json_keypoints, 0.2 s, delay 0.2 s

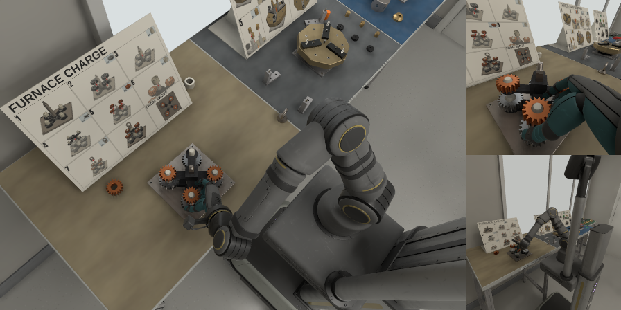R 375 262 83, 57 27 -78, 42 -91 -1, 40, tips 12 4 105, 13 77 105, 5 37 57. Base. Camera 192 429 912, 21 -36 -91, -73 -68 10
{"arm": {"points": [307.1, 229.9, 176.9, 362.3, 289.4, 83.6, 387.7, 235.0, 83.3], "thumb": [12.4, 4.2, 104.7], "index": [12.6, 76.5, 105.3], "middle": [5.4, 37.2, 57.4]}, "base": [0.0, 0.0, 0.000]}

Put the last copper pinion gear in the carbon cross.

{"arm": {"points": [307.3, 229.9, 178.5, 362.9, 288.7, 85.3, 387.5, 236.0, 84.9], "thumb": [12.8, 4.7, 104.6], "index": [12.6, 74.3, 105.3], "middle": [5.4, 36.9, 62.3]}, "base": [0.0, -0.3, 0.000]}
